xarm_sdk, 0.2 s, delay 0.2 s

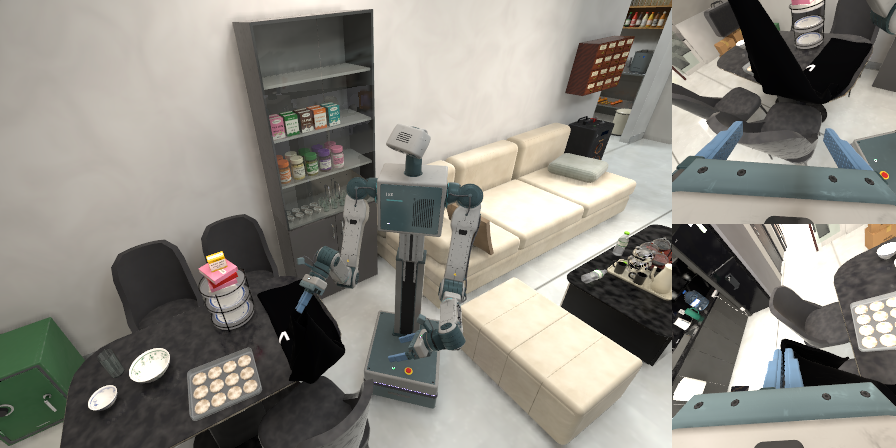R 703 -314 1266, 80 -30 -52, -55 -70 -44, 3. L 665 28 1099, 1 -83 -56, -94 19 -29, 110. Camera 1448 114 2162, -79 -28 -55, -28 96 -8
right.set_servo_cartesian([702.9, -313.8, 1266.2, -139.6, -46.8, -70.0])
right.set_gripper_position(20)
left.set_servo_cartesian([665.0, 27.8, 1099.4, -152.9, -50.8, -123.0])
left.set_gripper_position(850)

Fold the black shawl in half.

right.set_servo_cartesian([698.8, -310.1, 1275.6, -136.0, -28.4, -70.5])
right.set_gripper_position(3)
left.set_servo_cartesian([665.0, 27.9, 1099.4, -152.9, -50.8, -123.1])
